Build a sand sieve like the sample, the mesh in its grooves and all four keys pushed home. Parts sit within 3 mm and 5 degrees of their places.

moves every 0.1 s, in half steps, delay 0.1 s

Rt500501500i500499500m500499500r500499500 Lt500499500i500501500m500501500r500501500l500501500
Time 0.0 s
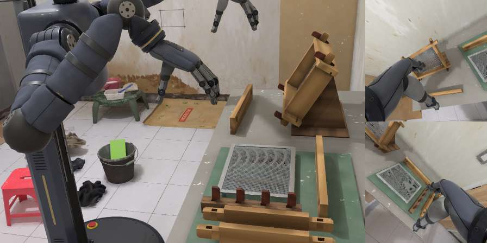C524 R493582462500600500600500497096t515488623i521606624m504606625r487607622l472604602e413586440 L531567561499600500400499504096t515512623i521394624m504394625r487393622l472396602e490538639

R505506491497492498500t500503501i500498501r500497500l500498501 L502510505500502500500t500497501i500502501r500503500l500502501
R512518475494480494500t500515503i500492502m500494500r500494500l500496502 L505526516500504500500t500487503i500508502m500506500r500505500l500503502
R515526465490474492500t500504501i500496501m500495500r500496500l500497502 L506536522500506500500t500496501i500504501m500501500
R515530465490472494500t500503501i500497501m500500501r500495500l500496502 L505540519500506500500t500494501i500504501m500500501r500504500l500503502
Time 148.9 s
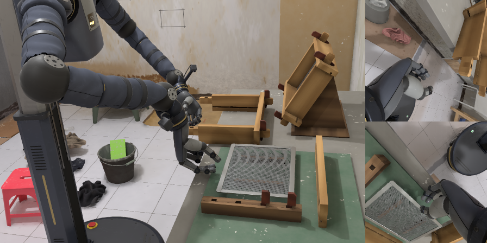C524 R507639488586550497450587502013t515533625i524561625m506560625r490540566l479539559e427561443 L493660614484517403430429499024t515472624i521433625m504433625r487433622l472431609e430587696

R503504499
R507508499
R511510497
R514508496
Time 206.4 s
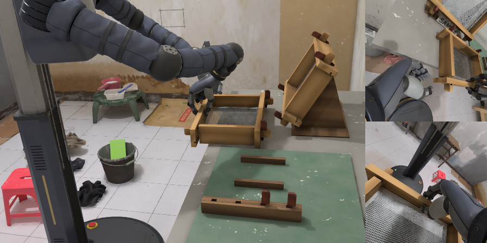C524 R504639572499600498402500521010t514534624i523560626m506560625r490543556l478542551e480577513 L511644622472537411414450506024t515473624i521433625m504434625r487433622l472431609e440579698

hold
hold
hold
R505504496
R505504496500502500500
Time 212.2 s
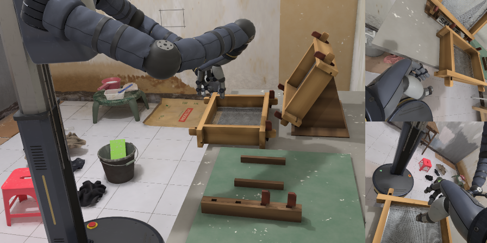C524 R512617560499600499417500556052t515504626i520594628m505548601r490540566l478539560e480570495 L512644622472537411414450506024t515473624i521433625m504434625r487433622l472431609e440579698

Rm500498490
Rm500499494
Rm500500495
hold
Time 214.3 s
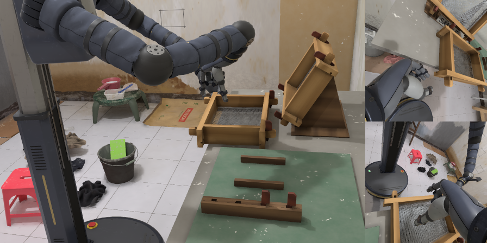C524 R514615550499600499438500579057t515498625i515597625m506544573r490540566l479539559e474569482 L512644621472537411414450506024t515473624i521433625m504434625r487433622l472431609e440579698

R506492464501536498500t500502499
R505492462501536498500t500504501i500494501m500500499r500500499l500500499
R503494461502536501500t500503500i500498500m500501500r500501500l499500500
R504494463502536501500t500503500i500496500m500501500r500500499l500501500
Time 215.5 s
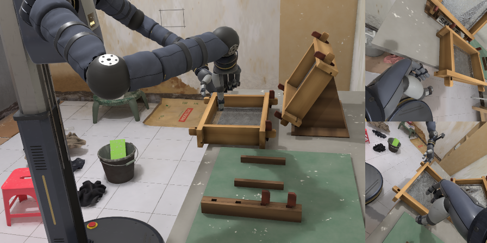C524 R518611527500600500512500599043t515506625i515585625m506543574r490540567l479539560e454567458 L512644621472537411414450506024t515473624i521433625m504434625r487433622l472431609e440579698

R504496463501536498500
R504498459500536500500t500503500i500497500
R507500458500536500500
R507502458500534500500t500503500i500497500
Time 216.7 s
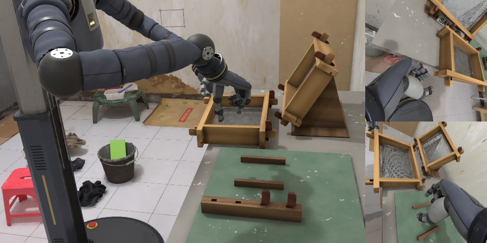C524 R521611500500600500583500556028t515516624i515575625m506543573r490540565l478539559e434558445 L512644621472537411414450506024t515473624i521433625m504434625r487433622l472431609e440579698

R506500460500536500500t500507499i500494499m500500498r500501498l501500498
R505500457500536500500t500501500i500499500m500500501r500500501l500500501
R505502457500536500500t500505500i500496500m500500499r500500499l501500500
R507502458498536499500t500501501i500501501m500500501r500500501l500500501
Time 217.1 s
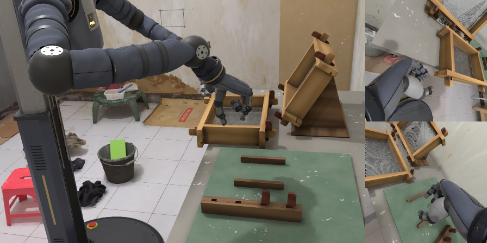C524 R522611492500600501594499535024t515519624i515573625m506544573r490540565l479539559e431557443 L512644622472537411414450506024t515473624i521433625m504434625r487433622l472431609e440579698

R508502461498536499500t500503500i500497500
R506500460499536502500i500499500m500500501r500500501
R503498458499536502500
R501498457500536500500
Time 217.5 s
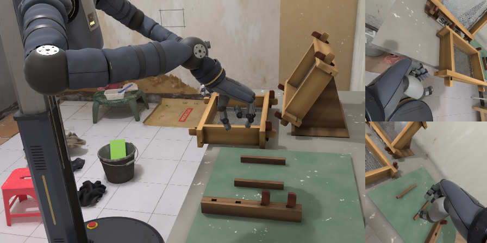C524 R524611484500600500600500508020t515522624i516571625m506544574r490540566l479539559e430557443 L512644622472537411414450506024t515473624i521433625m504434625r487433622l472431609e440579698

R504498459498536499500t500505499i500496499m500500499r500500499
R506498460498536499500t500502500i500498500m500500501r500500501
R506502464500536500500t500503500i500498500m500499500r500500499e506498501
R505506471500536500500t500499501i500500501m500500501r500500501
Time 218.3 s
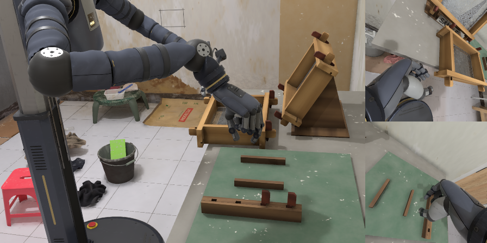C524 R526613468500600500588500452015t515526624i515569625m506544574r490540566l479539559e432559444 L512644622472537411414450506024t515473624i521433625m504434625r487433622l472431609e440579698

R507510474498536499500
R505510475500536500500i500499500
R505510475500536500500
R505510475499536502500
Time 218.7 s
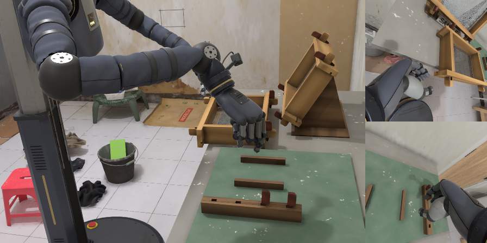C524 R527615463500600500574500433015t515526624i515569626m506544574r490540566l479539559e435561446 L512644622472537411414450506024t515473624i521433625m504434625r487433622l472431609e440579698

R505510478500536500500
R505510478500536500500i500499500
R503512474499536502500
R504512472497534501500t500501500
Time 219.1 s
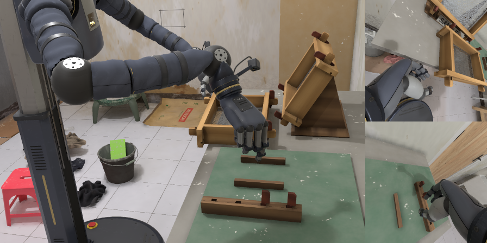C524 R528617458500600500553500415015t515526624i515568626m506544574r490540566l479539559e439565449 L512644622472537411414450506024t515473624i521433625m504434625r487433622l472431609e440579698

R504510472498534499500e523506513
R503508474500536500500i500499500
R505508475500536500500
R506510476500536500500
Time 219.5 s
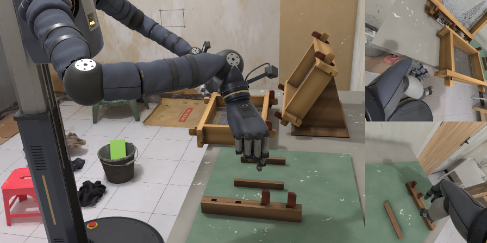C524 R529619453500600500528500404014t515527624i515568626m506544574r490540566l479539559e444567452 L512644621472537411414450506024t515473624i521433625m504434625r487433622l472431609e440579698

R506510473500536500500
R504510472500536500500
R504510472500536500500
R504512472499536502500
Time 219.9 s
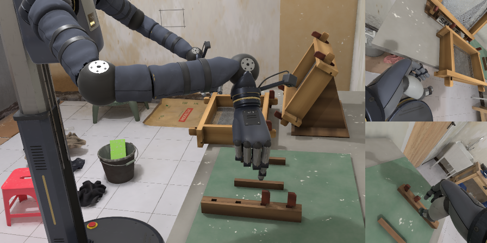C524 R530622447500600500501500400014t515527624i515567626m506544574r490540566l479539559e450569456 L512644622472537411414450506024t515473624i521433625m504434625r487433622l472431609e440579698

R506512473497536501500
R505512475498534499500
R502506485500520500500
hold
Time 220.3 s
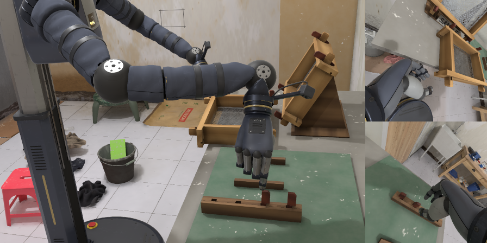C524 R532624441500600500475500403014t515527624i515567626m506544574r490540566l479539559e457570463 L512644622472537411414450506024t515473624i521433625m504434625r487433622l472431609e440579698

hold
hold
R502508501t500502499i500496499r500500499
R504516500t500506499i501493499m500500498r500500497l500500498
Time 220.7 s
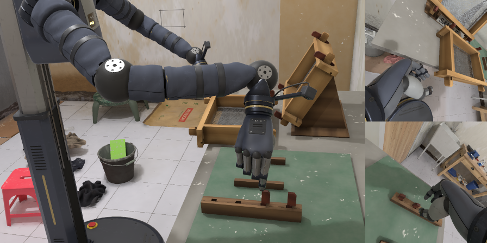C524 R531624441500600500476500403014t515527624i515567626m506544574r490540566l479539559e457570463 L512644622472537411414450506024t515473624i521433625m504434625r487433622l472431609e440579698

R503520502t500501500i500498500m500500501r500500499l501500500
R503518502t500503499i500497499m500500499r500500499l501500499
R503516502t499500501i499500501m500500501r500500502l500500501
R502516501t500501500i500498500r500500501
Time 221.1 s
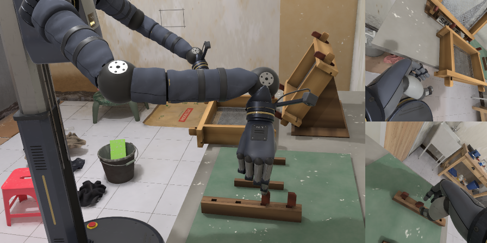C524 R532628442499600500476500403007t515531623i516562625m506544573r490540565l479539558e458572464 L512644622472537411414450506024t515473624i521433625m504434625r487433622l472431609e440579698

R500518500t500504499i501495498m500500498r500501498l500500499
R501518498t500501500i500498500m500500501r500500501l500500501
R501512498t500503499i500496499m500500499r500500499l501500500
Rt500504499i500496499m500500497r500500497l501500498
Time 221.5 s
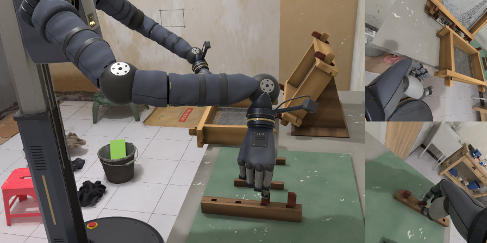C524 R533632441499600500476500403004t515532624i516559625m506544573r490540565l478539559e459573466 L512644622472537411414450506024t515473624i521433625m504434625r487433622l472431609e440579698

Rt500499500i500501500m500500501r500500501l500500501
Rt500501500i500499500m500500501r500500501l500500499
Rt500503500i500497500m500500498r500501498l500501498
Rr500500497l501500497
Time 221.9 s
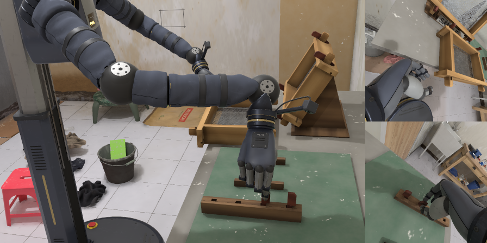C524 R533632442500600500476500403001t515534623i516557624m507544573r490540565l479539558e459573466 L512644622472537411414450506024t515473624i521433625m504434625r487433622l472431609e440579698

Rt500504499m500500497r500500497l501500498
Rt500504499i500496499m500500497r500500497l500500498
Ri501496499m500500497l500500498
Rm500500497r500500497l500501498
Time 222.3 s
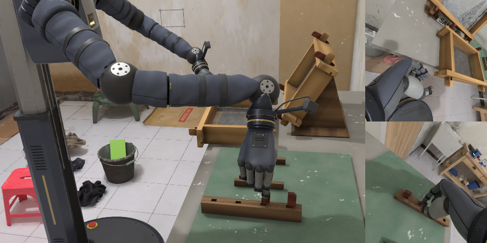C524 R533632442500600500476500403000t515536623i516556625m507544568r490540561l479540555e459573466 L512644622472537411414450506024t515473624i521433625m504434625r487433622l472431609e440579698

Rm500500497r500501498l500501498
hold
Rm500501498r499501499l500501499
R500498500r499501499
R500492500t501504499
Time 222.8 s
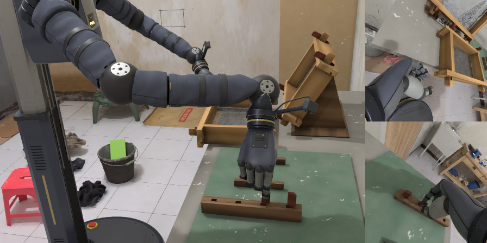C524 R533632441500600500476500403000t515536623i517555625m507544565r490541558l478541553e459573466 L512644622472537411414450506024t515473624i521433625m504434625r487433622l472431609e440579698

R500486500i500496498
R500484500
R498484499i500496499
R500482500e498488492
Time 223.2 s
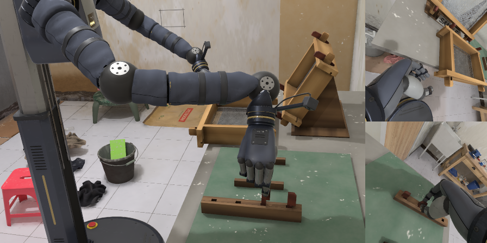C524 R533630442500600500476500403000t515536623i516555624m507545564r490542558l478541552e459572465 L512644622472537411414450506024t515473624i521433625m504434625r487433622l472431609e440579698

R499482502
R499482502
R499484502
R500484500
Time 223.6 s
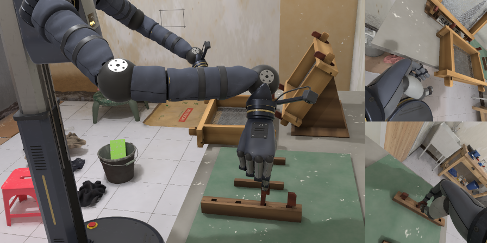C524 R532626442500600500476500403000t515536623i516555625m507545564r490542558l478541552e458570464 L512644621472537411414450506024t515473624i521433625m504434625r487433622l472431609e440579698

R501484498
R501484498
R503484499
R502490501
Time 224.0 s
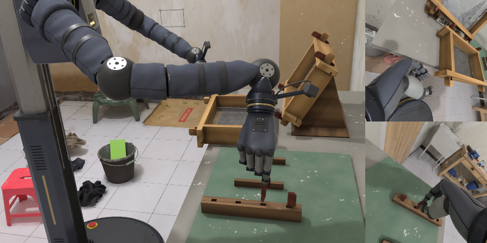C524 R533623442500600500476500403000t516536623i516555625m507545564r490542558l478541552e458569463 L512644622472537411414450506024t515473624i521433625m504434625r487433622l472431609e440579698

R500496500
hold
hold
R499496502t500505499i501494498
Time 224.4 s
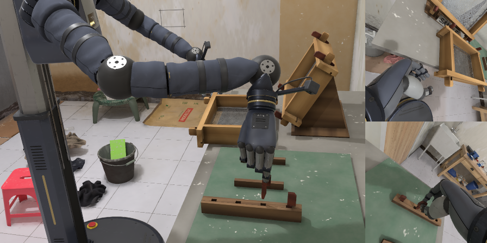C524 R533621442500600500476500403000t516536623i516555625m507545564r490542558l478541552e459569463 L512644622472537411414450506024t515473624i521433625m504434625r487433622l472431609e440579698

R498492503t500506499r500501499l500500499
R498488503m500500499
R499488502i501494498r500501499
R499490502t501506498i501493498
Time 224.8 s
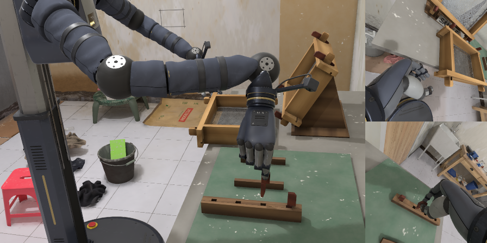C524 R533619442500600500476500403000t515536624i516555625m507545564r490543557l478541551e458568463 L512644622472537411414450506024t515473624i521433625m504434625r487433622l472431609e440579698

R499490502r500500499
R499490502
R499488502
R499488502
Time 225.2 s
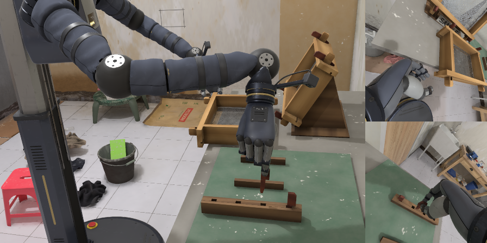C524 R532617442500600500476500403000t515536624i516555625m507545563r490543556l478541551e458568462 L512644622472537411414450506024t515473624i521433625m504434625r487433622l472431609e440579698

R499488502
hold
hold
hold
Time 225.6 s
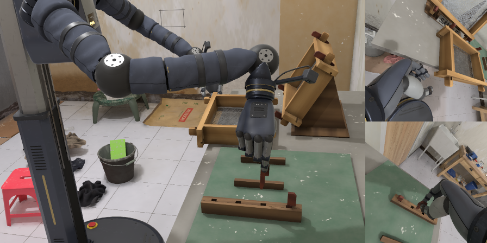C524 R532616443500600500476500403000t515536624i516555625m507545563r490543556l478541551e458567462 L512644622472537411414450506024t515473624i521433625m504434625r487433622l472431609e440579698

R498500515500488500500
R497498530500474500500
R494498536500466500500
R493496537500466500500
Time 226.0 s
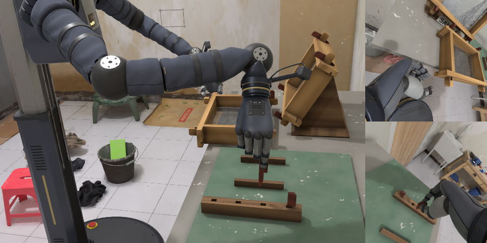C524 R532615448500600500491500400000t515536624i516555625m507545563r490543556l478541551e454568459 L512644622472537411414450506024t515473624i521433625m504434625r487433622l472431609e440579698

R496496537500466500500
R500496537501466498500e480492482
R500496537501466498500
R499496536500466500500
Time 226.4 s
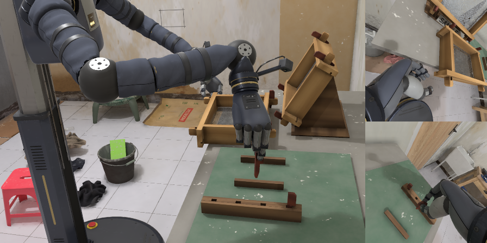C524 R531615455500600500514500401000t515536624i516555625m507545563r490543556l478541551e451568456 L512644621472537411414450506024t515473624i521433625m504434625r487433622l472431609e440579698

R496496537500466500500
R496494537500468500500
R498494537502468501500
R499496534502466501500
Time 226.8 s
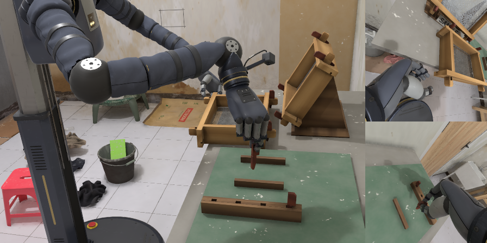C524 R530613464500600500541499409000t515536624i516555625m507545563r490543556l478541551e446566453 L512644621472537411414450506024t515473624i521433625m504434625r487433622l472431609e440579698

R499496536501466498500
R498496537501466498500
R498496537500468500500
R498496537500468500500
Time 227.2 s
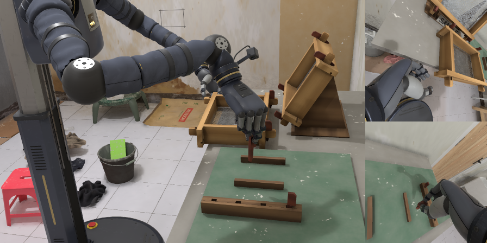C524 R530613470501600500560499420000t515536624i516555625m507545563r490543556l478541551e444566451 L512644622472537411414450506024t515473624i521433625m504434625r487433622l472431609e440579698

R497496539501466498500
R495496538501466498500
R496496537502466501500
R498498537502466501500e495486493
